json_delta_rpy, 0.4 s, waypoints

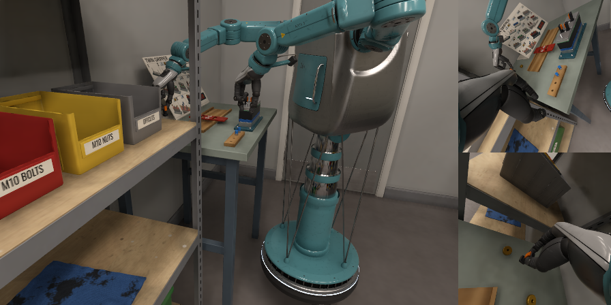R 658 -121 956, 0 -1 -100, 86 51 0, 1, tips 15 35 124, 16 57 125, 6 44 64. L 422 154 1005, -1 2 -100, -42 91 2, 15, tips 15 -26 125, 15 -68 126, 6 -43 74. Base. Camera 710 986 1210, -25 -89 -37, -96 26 3

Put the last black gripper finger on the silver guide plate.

{"right": {"position": {"x": -54.6, "y": 12.1, "z": 37.8}, "rotation": {"roll": 0.3, "pitch": 0.6, "yaw": 11.0}, "grip": 0.00, "thumb": {"thumb_x": 0.9, "thumb_y": 9.4, "thumb_z": -2.8}, "index": {"index_x": 1.6, "index_y": -8.9, "index_z": -3.0}, "middle": {"middle_x": -0.1, "middle_y": -0.1, "middle_z": -0.8}}, "left": {"position": {"x": 0.0, "y": -0.3, "z": 0.3}, "thumb": {"thumb_x": 0.1, "thumb_y": 0.1, "thumb_z": 0.0}, "index": {"index_x": -0.5, "index_y": -0.5, "index_z": -0.1}, "middle": {"middle_x": 0.0, "middle_y": -0.1, "middle_z": 0.2}}}
